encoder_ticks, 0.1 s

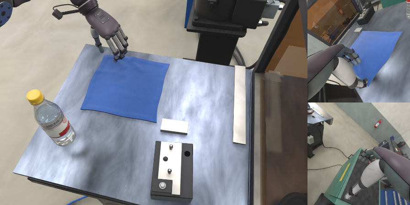R joints 2 -15 7 114 -24 46 9, 474 -326 465, 0 0 -100, 100 0 0, 114, tips 15 -24 137, 21 109 141, 4 109 141, -13 110 136, -28 111 118. L joints 73 57 -25 40 57 86 -123, 210 799 45, 5 -2 -100, -91 42 -5, 56, tips 15 -7 140, 21 -78 141, 4 -77 140, -12 -78 136, -27 -81 121. Torso joints 506. Camera 518 250 639, -15 54 -83, 97 23 -2
2073,1872,2122,3349,1776,2574,2153,114,15,-24,137,21,109,141,4,109,141,-13,110,136,-28,111,118,2876,2697,1758,2498,2696,3022,651,56,15,-7,140,21,-78,141,4,-77,140,-12,-78,136,-27,-81,121,506

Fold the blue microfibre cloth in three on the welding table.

2073,1872,2122,3349,1776,2574,2153,114,15,-24,137,21,109,141,4,109,141,-13,110,136,-28,111,118,2875,2694,1758,2503,2696,3021,649,57,14,-6,140,21,-78,141,4,-78,140,-12,-78,136,-27,-81,121,506
